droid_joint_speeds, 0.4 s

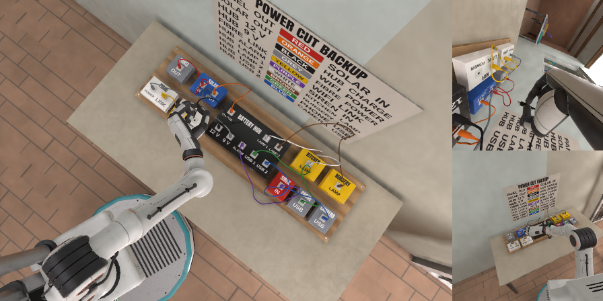R joints -10 27 114 -54 -72 -21, 673 326 210, 82 50 -28, -52 86 2, 0, tips 25 53 154, 26 78 157, 10 64 89, -15 61 80, -32 60 72. Torso joints 487. Base. Camera 592 -3 1277, 7 13 -99, 86 -51 0

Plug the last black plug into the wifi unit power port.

[-0.06, 0.11, 0.11, 0.08, 0.10, -0.13, 1.00, 0.000, 0.000, 0.000, 0.000, 0.002, 0.003, 0.000, 0.000, 0.005, 0.000, -0.001, 0.003, 0.001, -0.003, 0.002, 0.000, 0.000, 0.000, 0.000]
